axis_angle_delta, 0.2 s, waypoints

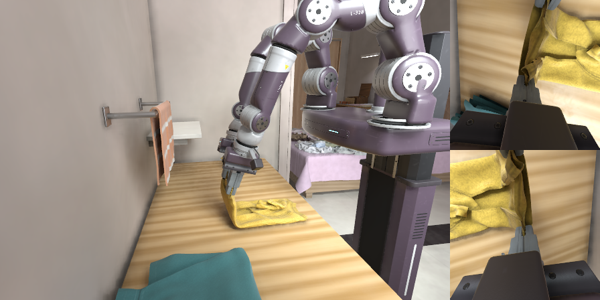R 452 -70 909, 28 14 -95, 96 0 29, 5. L 457 56 910, 29 -14 -95, -96 0 -29, 5. Base. Camera 567 709 1212, -14 -95 -26, -99 15 -3

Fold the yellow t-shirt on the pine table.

right position: -0.5 -0.1 0.3; rotation: 0.03 -0.95 -0.31 0.9; gripper: 0.1
left position: -0.6 0.0 0.3; rotation: 0.18 -0.98 0.00 0.8; gripper: 0.0
base: 0.0 0.0 0.0
